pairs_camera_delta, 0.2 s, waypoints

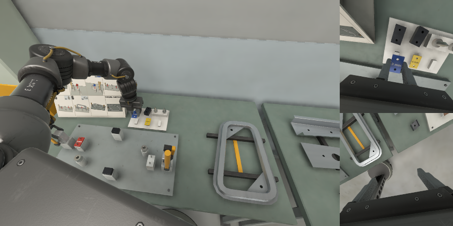R 533 188 258, 0 64 76, 93 29 -24, 110. L -199 5 832, 0 64 77, 99 10 -8, 29. Base. Head 22 50. Camera 720, 0 -64 -77

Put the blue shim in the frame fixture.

R: position x=+0 y=+0 z=+0 | L: position x=+7 y=-15 z=-44 rotation rx=-0.3 ry=+0.0 rz=+0.1 grip=-28 | base forward=+0 left=+0 turn_left=+0.0 | head pan=-0.1 tilt=+0.0
